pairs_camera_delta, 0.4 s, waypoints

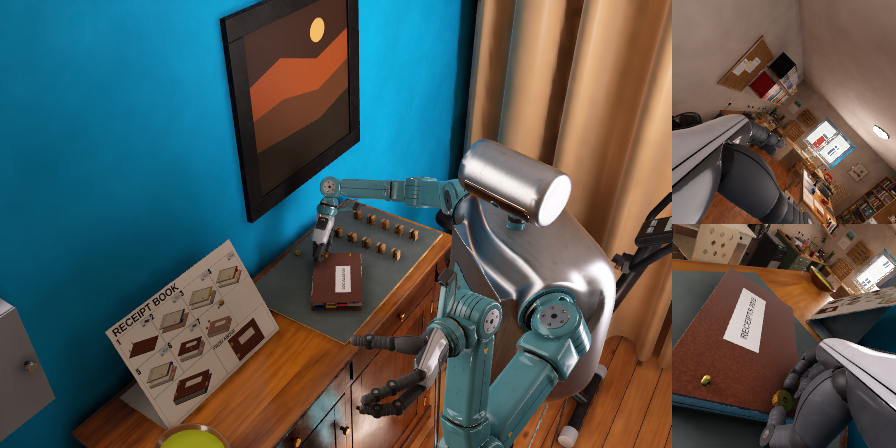R -37 104 2059, 3 81 59, -43 55 -72, 14, tips 17 27 106, 18 68 108, 7 44 74. L 40 212 942, -99 9 -7, -11 -59 80, 96, tips 15 12 123, 21 -106 124, 4 -106 125. Base. Camera 1339, -3 -81 -59

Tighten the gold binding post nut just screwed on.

R: position x=-1 y=-1 z=-1 rotation rx=-0.8 ry=-16.6 rz=-12.0 grip=-1 thumb thumb_x=+0 thumb_y=+0 thumb_z=+0 index index_x=-1 index_y=+0 index_z=-1 middle middle_x=+0 middle_y=-1 middle_z=+0 | L: position x=+0 y=+0 z=+0 | base forward=+0 left=+0 turn_left=+0.0
